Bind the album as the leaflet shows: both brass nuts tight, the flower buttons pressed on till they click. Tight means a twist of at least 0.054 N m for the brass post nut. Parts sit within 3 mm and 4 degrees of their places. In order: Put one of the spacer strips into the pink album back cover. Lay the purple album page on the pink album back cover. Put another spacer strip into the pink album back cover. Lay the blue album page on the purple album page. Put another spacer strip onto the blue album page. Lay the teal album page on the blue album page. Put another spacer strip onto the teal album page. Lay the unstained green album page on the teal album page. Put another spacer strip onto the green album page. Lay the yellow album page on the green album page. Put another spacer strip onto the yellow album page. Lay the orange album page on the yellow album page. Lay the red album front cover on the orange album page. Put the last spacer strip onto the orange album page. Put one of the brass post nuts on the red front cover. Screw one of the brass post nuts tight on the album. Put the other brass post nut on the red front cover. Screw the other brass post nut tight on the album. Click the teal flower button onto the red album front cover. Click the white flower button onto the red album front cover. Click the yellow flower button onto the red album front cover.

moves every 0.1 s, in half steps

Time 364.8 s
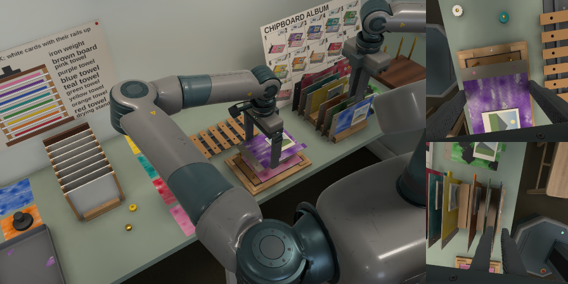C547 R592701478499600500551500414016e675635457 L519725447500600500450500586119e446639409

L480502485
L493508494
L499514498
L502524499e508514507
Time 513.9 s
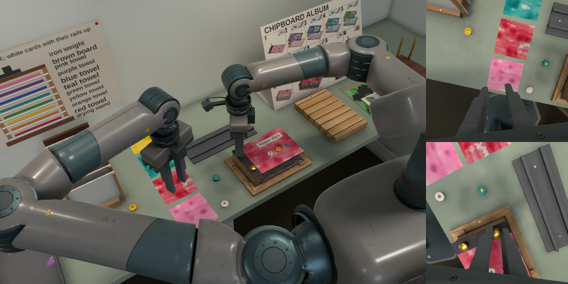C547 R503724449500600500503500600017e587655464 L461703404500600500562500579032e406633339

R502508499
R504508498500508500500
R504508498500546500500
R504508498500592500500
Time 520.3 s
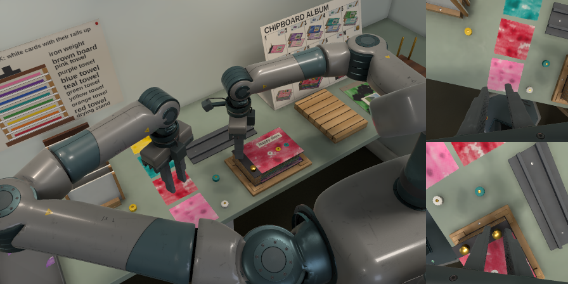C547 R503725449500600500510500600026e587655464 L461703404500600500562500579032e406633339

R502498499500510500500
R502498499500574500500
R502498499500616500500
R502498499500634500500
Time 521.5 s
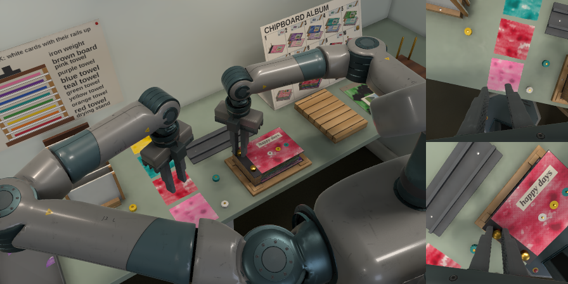C547 R504725449500600500583500444017e587656464 L461703404500600500562500579032e406633339

R501498497500638500500
R499498498500638500500
R499498498500638500500
R499498498501638502500
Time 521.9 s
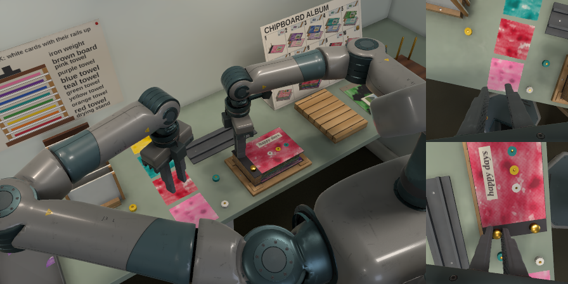C547 R504725449501600500513500401017e587657464 L461703404500600500562500579032e406633339

R499498498501638502500
R499498498501640502500
R499498498501640502500
R499498498501638502500
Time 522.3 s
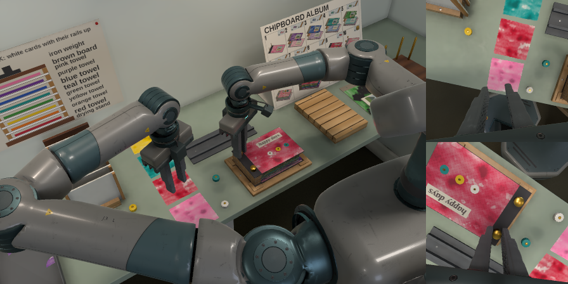C547 R504725449500600500435500424017e587659464 L461703404500600500562500579032e406633339

R500498500500638500500
R500498500500638500500
R500498500500638500500
R500498500502638499500
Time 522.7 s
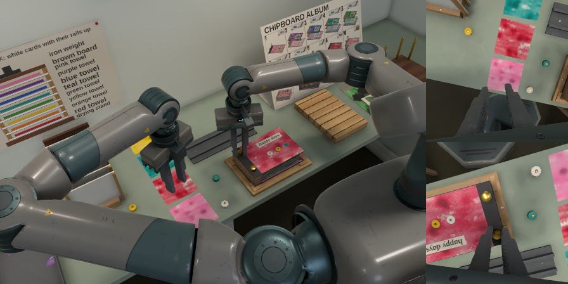C547 R504725449500600499400500498017e587660464 L461703404500600500562500579032e406633339

R500498500502640499500
R500498500502640499500
R500498500500640500500
R502498499500618500500
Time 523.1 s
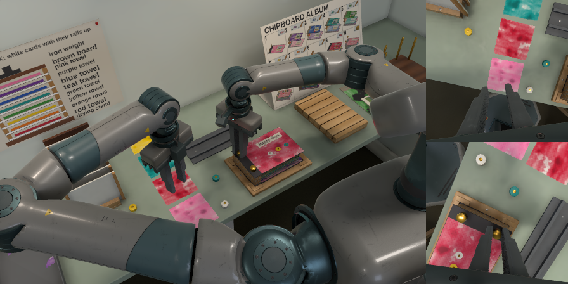C547 R504725449500600500432500573017e587662464 L461703404500600500562500579032e406633339

R502498499500572500500
R502498499500532500500
hold
hold
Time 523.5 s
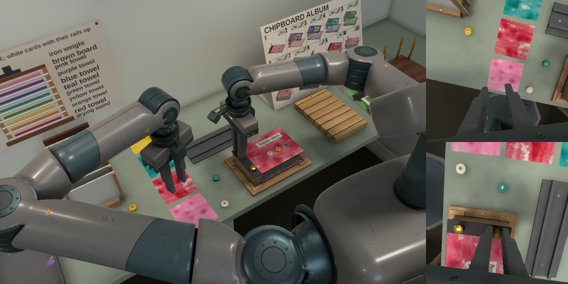C547 R503725449500600500450500587017e587663464 L461703404500600500562500579032e406633339

hold
R502498499500452500514
R502498499500406500509
R502498499500372500500
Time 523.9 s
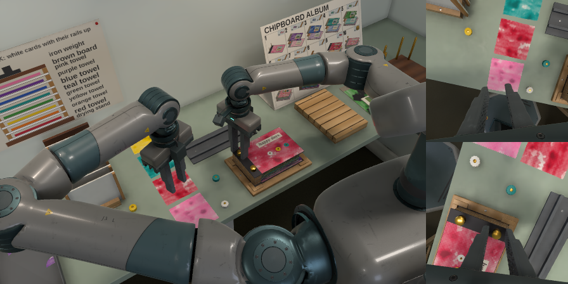C547 R503725449500600500431500572031e587662464 L461703404500600500562500579032e406633339

R502498499500364500500
R504498498501362502500
R504498498501360502500
R504498498501360502500
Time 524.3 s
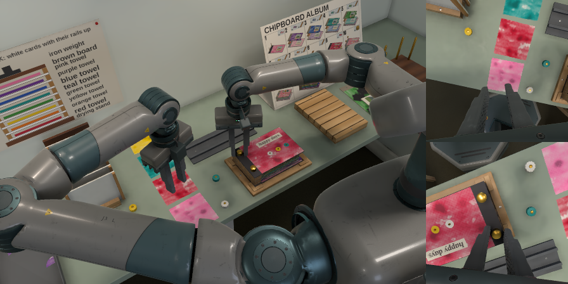C547 R504725449500600500401500487026e587661464 L461703404500600500562500579032e406633339

R502498499500362500500
R502498499500362500500
R502498499500362500500
R502498499500362500500
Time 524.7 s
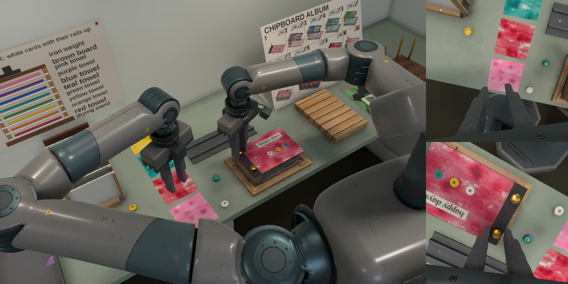C547 R503725449500600500444500417026e587659464 L461703404500600500562500579032e406633339

R502498499500362500500
R502498499498362501500
R504498498498360501500
R504498498499360503500
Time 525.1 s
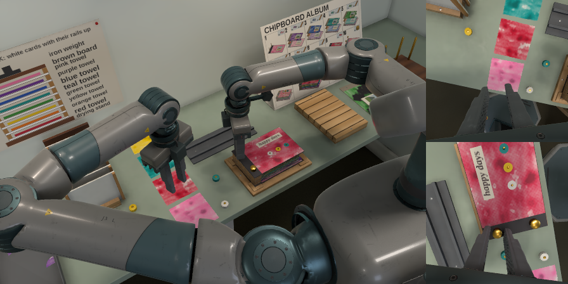C547 R503725449501600500525500403026e587658464 L461703404500600500562500579032e406633339

R504498498501362502500
R502498499501362502500
R502498499500362500500
R502498499500362500500
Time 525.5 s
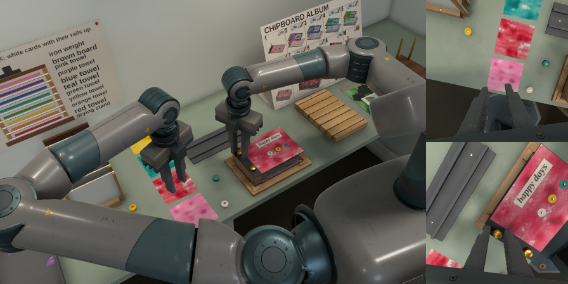C547 R503725449500600500583500445026e587657464 L461703404500600500562500579032e406633339

R502498499500362500500
R502498499500362500500
R502498499500360500500
R502498499500360500500
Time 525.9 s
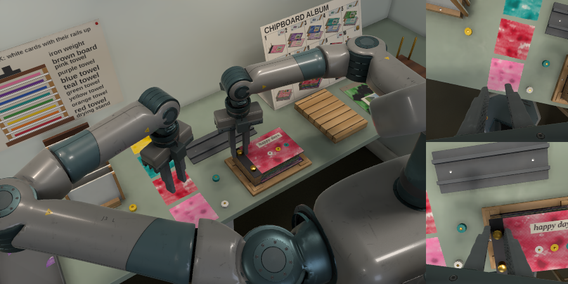C547 R503725449500600500593500536026e587656464 L461703404500600500562500579032e406633339

R502498499501362502500
R503498497501362502500
R504498498500362500500
R504496498500362500500
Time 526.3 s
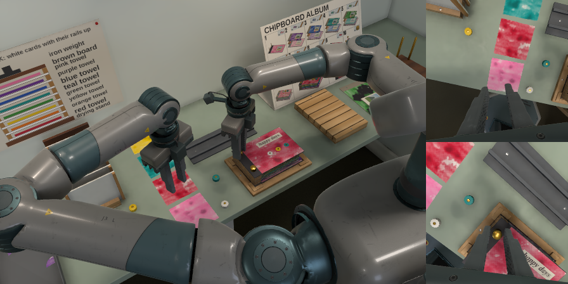C547 R504725449500600500536500593026e587655464 L461703404500600500562500579032e406633339

R502498499500394500500
R502498499500442500484
R502498499500512500500
R502498499500574500500
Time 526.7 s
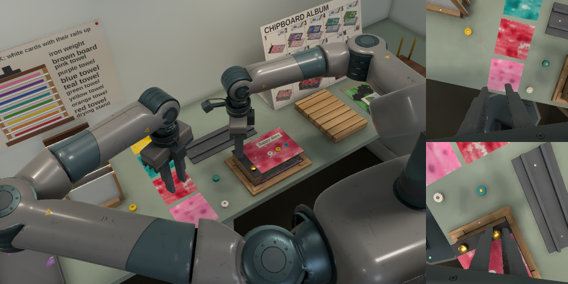C547 R503725449500600500510500599017e587655464 L461703404500600500562500579032e406633339

R502498499500616500500
R502498499500634500500
R503498497500638500493
R503498497500638500500
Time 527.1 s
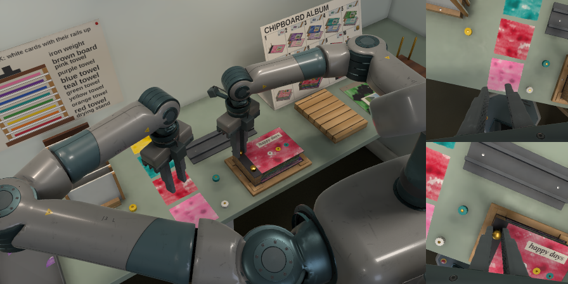C547 R504725449500600500578500562017e587655464 L461703404500600500562500579032e406633339

R501498497500638500500
R501498497500640500500
R501498497500640500500
R501498497500638500500
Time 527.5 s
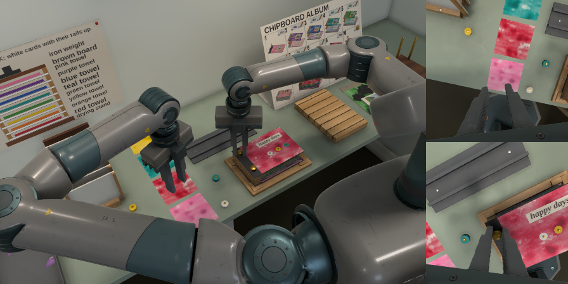C547 R504725449500600500598500483017e587656464 L461703404500600500562500579032e406633339

R501498497500638500500
R501498497500638500500
R498498496498638501500
R499498498498638501500
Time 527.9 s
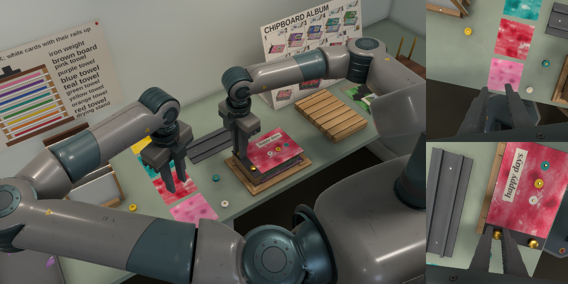C547 R504726449500600500562500421017e587657464 L461703404500600500562500579032e406633339

R499498498500638500500
R499498498500640500500
R499498498501640502500
R499498498501640502500
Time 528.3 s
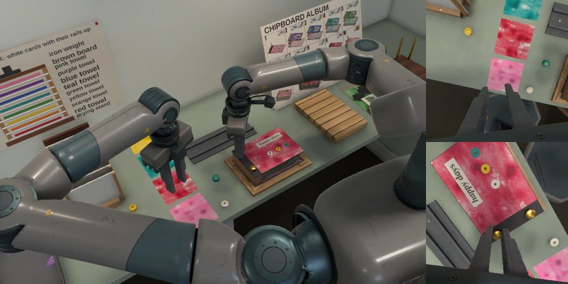C547 R504726449501600500471500404017e587658464 L461703404500600500562500579032e406633339

R497498499501638502500
R497498499500638500500
R498498501500638500500
R498498501501638502500
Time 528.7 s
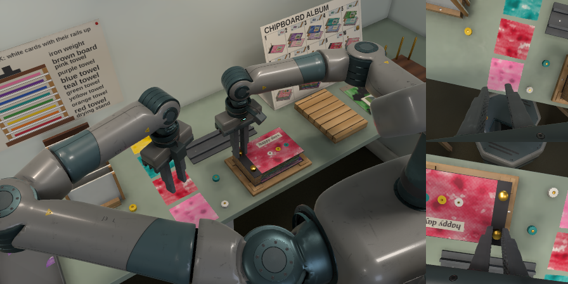C547 R504726449501600499415500448017e587660464 L461703404500600500562500579032e406633339

R500498500503638501500
R500498500502640499500
R500498500500640500500
R500498500500640500500
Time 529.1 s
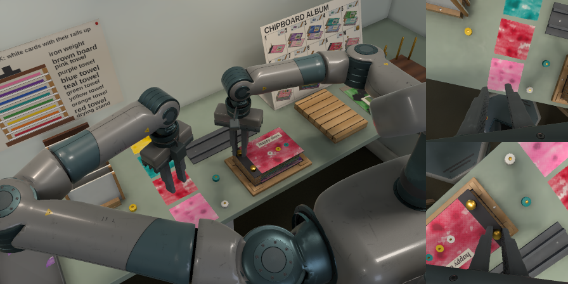C547 R504726449500600500408500540017e587662464 L461703404500600500562500579032e406633339

R500498500500638500500
R502498499500616500500
R502498499500572500500
R502498499500532500500
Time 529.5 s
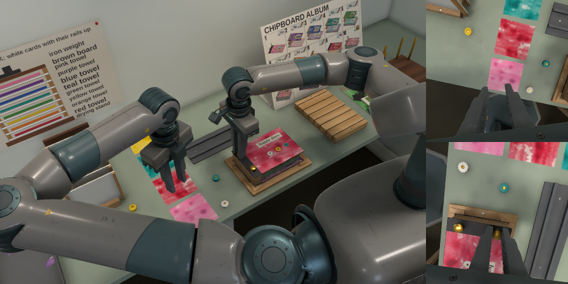C547 R503726449500600500446500584017e587663464 L461703404500600500562500579032e406633339

hold
hold
hold
R502498499500454500515
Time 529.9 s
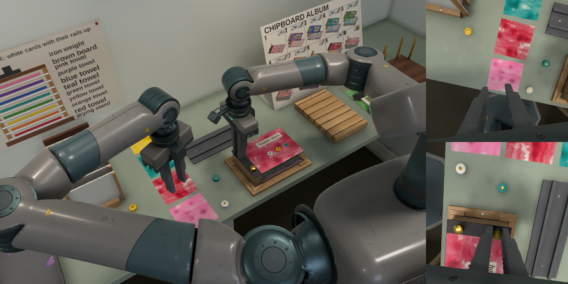C547 R503726449500600500450500586017e587663464 L461703404500600500562500579032e406633339

R502498499500406500509
R502498499500372500500
R502498499500364500500
R504496498501362502500
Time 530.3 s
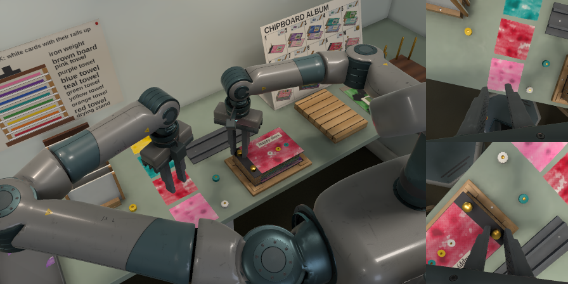C547 R503726449500600500404500529026e587662464 L461703404500600500562500579032e406633339

R504498498501362502500
R504498498501362502500
R502498499500362500500
R502498499500360500500
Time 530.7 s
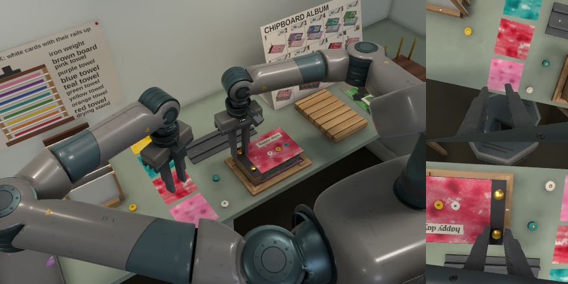C547 R503726449500600500415500448026e587660464 L461703404500600500562500579032e406633339

R502498499500360500500
R502498499501362502500
R502498499501362502500
R504498498500362500500
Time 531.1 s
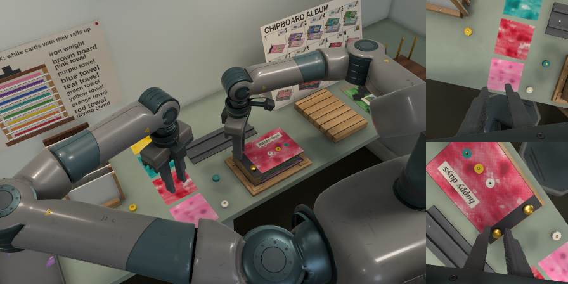C547 R503726449500600500472500404026e587658464 L461703404500600500562500579032e406633339

R504498498500362500500
R502498499498362501500
R502498499498362501500
R502498499500360500500
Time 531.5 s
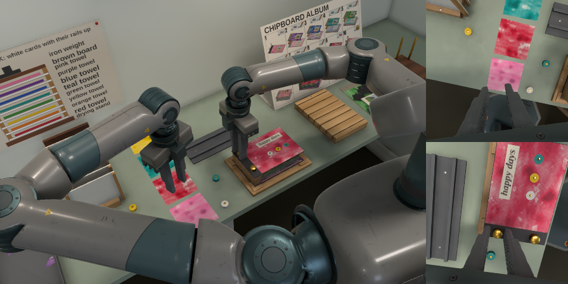C547 R503726449500600500553500415026e587657464 L461703404500600500562500579032e406633339

R502498499501360502500
R502498499501360502500
R504498498500362500500
R504496498500362500500
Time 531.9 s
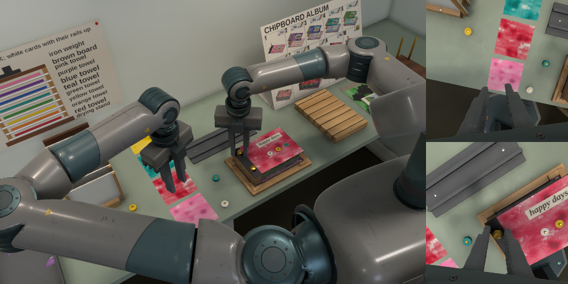C547 R503726449500600500599500484026e587656464 L461703404500600500562500579032e406633339

R502496499500362500500
R502498499500362500500
R502498499500362500500
R502498499500362500500
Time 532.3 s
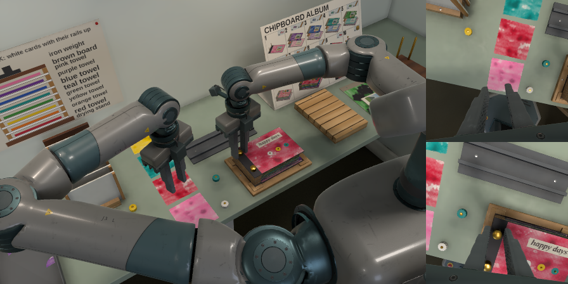C547 R503726449500600500571500571026e587655464 L461703404500600500562500579032e406633339

R502498499501362502500
R504498498501362502500
R504498498500394500500
R504498498500442500484
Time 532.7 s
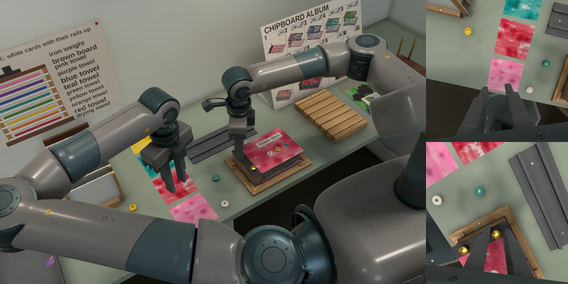C547 R504726449500600500504500600026e587655464 L461703404500600500562500579032e406633339

R502498499500512500500
R502498499500574500500
R502498499500616500500
R502498499500634500493
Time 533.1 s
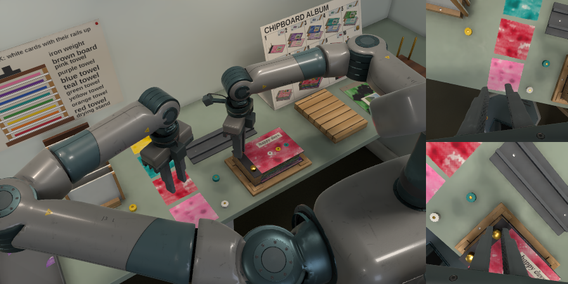C547 R504726449500600500546500589017e587655464 L461703404500600500562500579032e406633339

R501498497500638500500
R501498497500638500500
R501498497500638500500
R501498497500638500500
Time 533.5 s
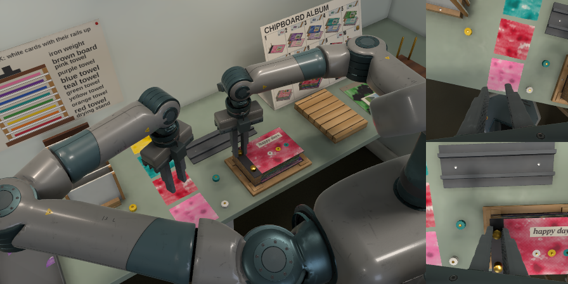C547 R504726449500600500594500535017e587656464 L461703404500600500562500579032e406633339

R501498497500638500500
R501498497500638500500
R501498497500640500500
R501498497500640500500
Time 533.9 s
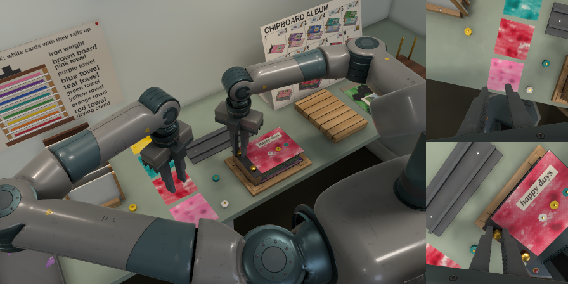C547 R504726449500600500583500444017e587657464 L461703404500600500562500579032e406633339

R499498498500638500500
R499498498498638501500
R499498498498638501500
R499498498501640502500
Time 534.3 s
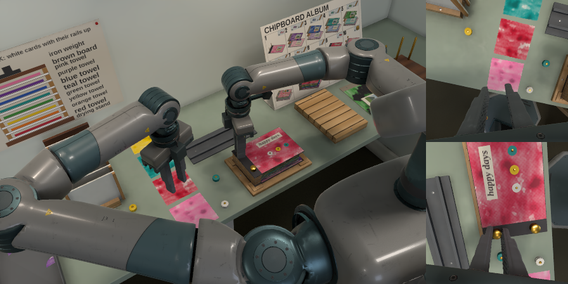C547 R504726449501600500524500403017e587658464 L461703404500600500562500579032e406633339

R499498498500638500500
R499498498500638500500
R499498498501638502500
R499498498501640502500
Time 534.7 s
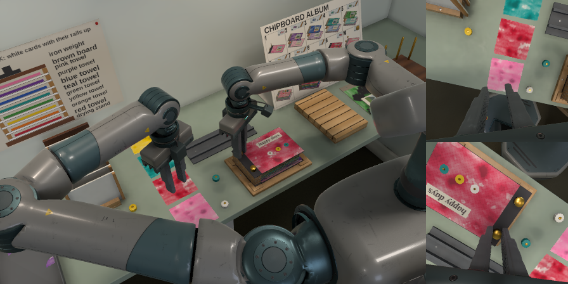C547 R504726449500600500435500424017e587659464 L461703404500600500562500579032e406633339

R500498500501640502500
R500498500500638500500
R500498500500638500500
R500498500500638500500
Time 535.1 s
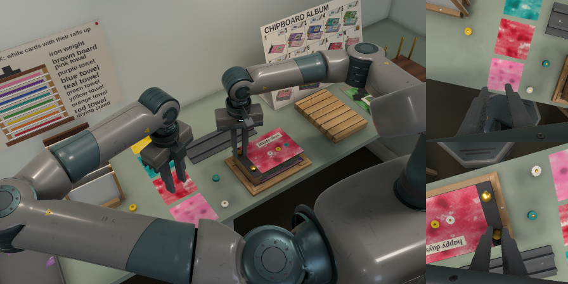C547 R504726449500600500400500498017e587661464 L461703404500600500562500579032e406633339

R500498500502640499500
R500498500502638499500
R500498500500638500500e495504498
R502498499500618500500
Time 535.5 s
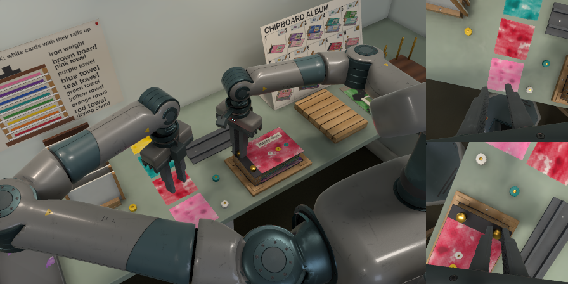C547 R504726449500600500432500573017e587662464 L461703404500600500562500579032e406633339

R502498499500574500500
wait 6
R504498500
hold
hold
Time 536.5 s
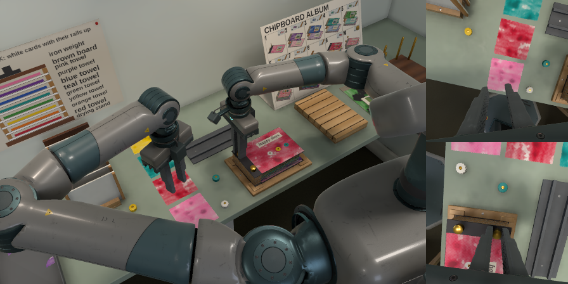C547 R504726449500600500450500586017e587662464 L461703404500600500562500579032e406633339

R504498500500454500515
R504498500500408500509
R503498501500376500500
R502498499500368500500
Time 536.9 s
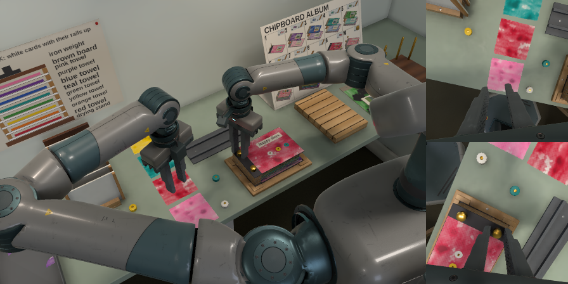C547 R504726449500600500418500558026e588661464 L461703404500600500562500579032e406633340

R501498497500364500500
R501498497500364500500
R501498497501364502500
R502498499499364503500
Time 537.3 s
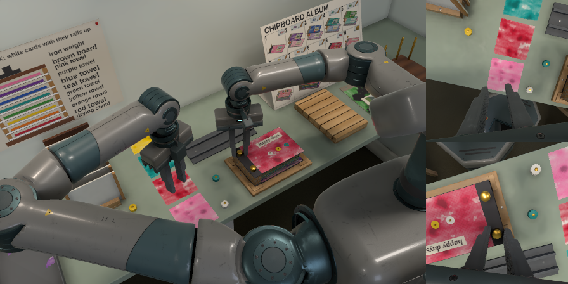C547 R504726449500600500402500479026e587660464 L461703404500600500562500579032e406633339

R504498498498364501500
R504498500500364500500
R502498499501364502500
R502498499501362502500
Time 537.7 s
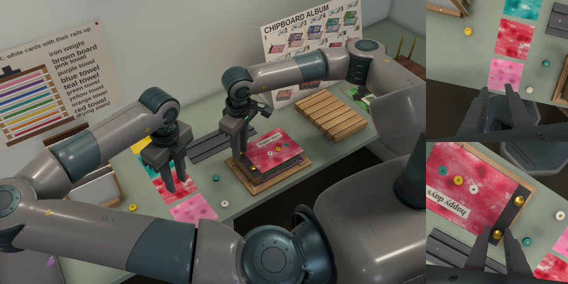C547 R504726449500600500449500414026e587658464 L461703404500600500562500579032e406633339

R502498499500364500500
R504498498500364500500
R503498497500364500500
R501498497498364501500
